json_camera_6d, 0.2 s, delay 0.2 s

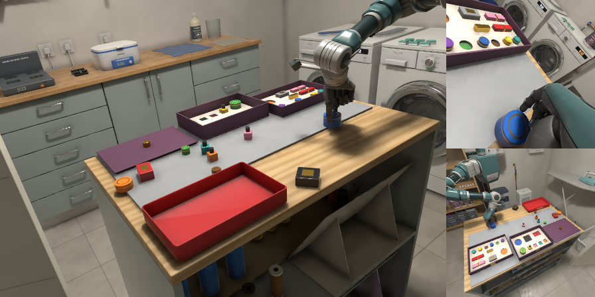R 329 -105 1026, 10 89 45, 47 -44 77, 41, tips 15 9 124, 15 85 126, 6 43 74, -10 40 66, -21 39 59. Base. Camera 449, -10 -89 -45
{"arm": {"position": [0.329, -0.105, 1.026], "rotation": [-0.877, -0.133, 0.462, 0.470, -0.439, 0.765], "gripper": 0.041, "thumb": [0.015, 0.009, 0.124], "index": [0.015, 0.085, 0.126], "middle": [0.006, 0.043, 0.074], "ring": [-0.010, 0.040, 0.066], "little": [-0.021, 0.039, 0.059]}, "base": [0.000, 0.000, 0.000]}

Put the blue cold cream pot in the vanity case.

{"arm": {"position": [0.329, -0.100, 1.028], "rotation": [-0.876, -0.134, 0.463, 0.471, -0.439, 0.765], "gripper": 0.041, "thumb": [0.015, 0.009, 0.124], "index": [0.015, 0.085, 0.126], "middle": [0.006, 0.043, 0.074], "ring": [-0.010, 0.040, 0.066], "little": [-0.021, 0.039, 0.059]}, "base": [0.000, 0.000, 0.000]}
